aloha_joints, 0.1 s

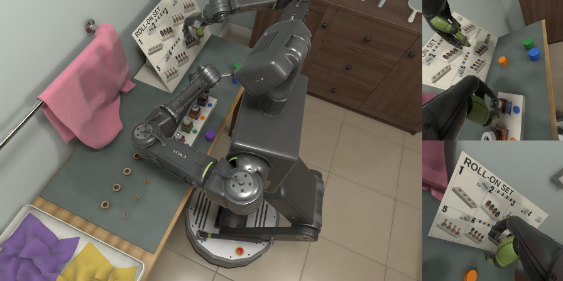R joints 58 105 -53 134 -113 69 -117, 351 -427 982, 0 1 -100, 91 -42 -1, 33, tips 15 23 124, 23 71 125, 6 71 125, -10 41 66, -21 39 60. L joints 77 -16 -91 101 49 -77 58, 259 -248 893, -1 5 -100, -50 87 5, 11, tips 16 -28 124, 16 -63 125, 6 -45 62, -10 -43 56, -22 -42 50. Torso joints 380. Base. Camera 95 491 1836, 7 -49 -87, -97 -25 6
[1.351, -0.273, -1.581, 1.761, 0.864, -1.337, 1.008, 0.12, 0.016, -0.028, 0.124, 0.016, -0.063, 0.125, 0.006, -0.045, 0.062, -0.010, -0.043, 0.056, -0.022, -0.042, 0.050, 1.011, 1.831, -0.927, 2.338, -1.965, 1.213, -2.044, 0.34, 0.015, 0.023, 0.124, 0.023, 0.071, 0.125, 0.006, 0.071, 0.125, -0.010, 0.041, 0.066, -0.021, 0.039, 0.060, 0.380, 0.000, 0.000, 0.000]

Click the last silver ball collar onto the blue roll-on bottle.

[1.352, -0.271, -1.578, 1.761, 0.866, -1.337, 1.005, 0.00, 0.018, -0.051, 0.117, 0.019, -0.041, 0.116, 0.006, -0.045, 0.062, -0.010, -0.043, 0.056, -0.021, -0.042, 0.050, 1.011, 1.831, -0.926, 2.338, -1.965, 1.213, -2.044, 0.34, 0.015, 0.023, 0.124, 0.024, 0.070, 0.125, 0.006, 0.071, 0.126, -0.010, 0.041, 0.065, -0.021, 0.039, 0.059, 0.380, 0.000, 0.000, 0.000]
